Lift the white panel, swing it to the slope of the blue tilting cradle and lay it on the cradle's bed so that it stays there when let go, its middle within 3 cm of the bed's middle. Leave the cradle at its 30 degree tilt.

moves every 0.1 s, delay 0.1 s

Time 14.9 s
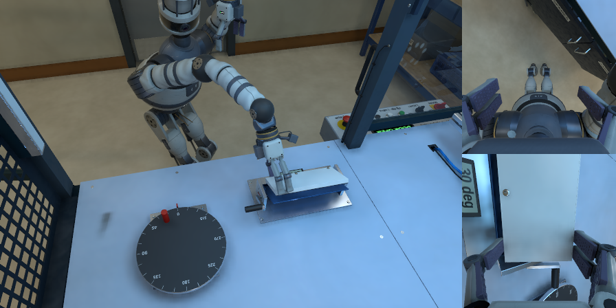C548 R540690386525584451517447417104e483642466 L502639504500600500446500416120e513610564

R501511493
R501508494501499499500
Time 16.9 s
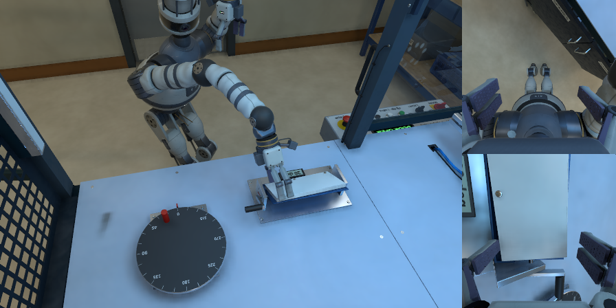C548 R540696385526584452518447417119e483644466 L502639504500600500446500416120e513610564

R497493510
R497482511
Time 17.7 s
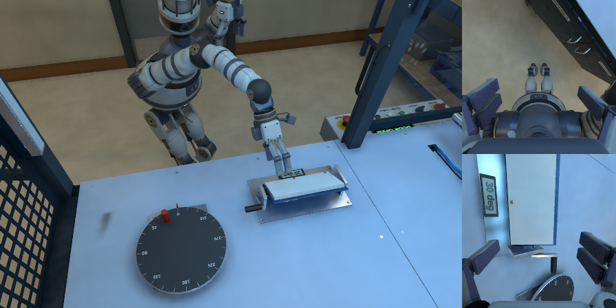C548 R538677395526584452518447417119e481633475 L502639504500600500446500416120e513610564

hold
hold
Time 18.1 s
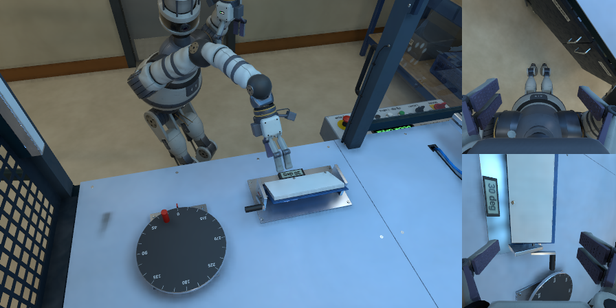C548 R538676395526584452518447417119e480633475 L502639504500600500446500416120e513610564

hold
hold
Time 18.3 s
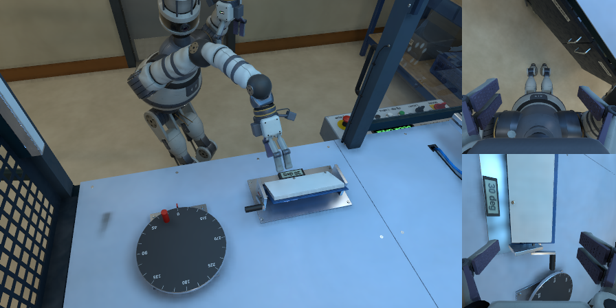C548 R538677395526584452518447417119e480633475 L502639504500600500446500416120e513610564

hold
hold
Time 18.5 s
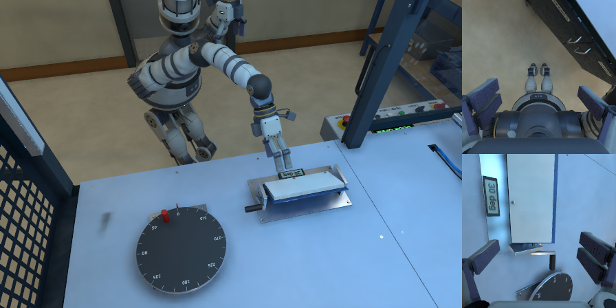C548 R538677395526584452518447417119e480633475 L502639504500600500446500416120e513610564

hold
hold
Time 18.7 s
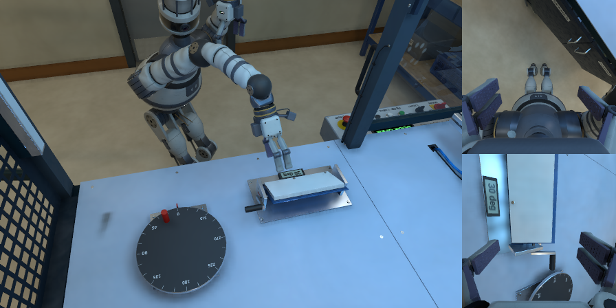C548 R538677395526584452518447417119e480633475 L502639504500600500446500416120e513610564

done
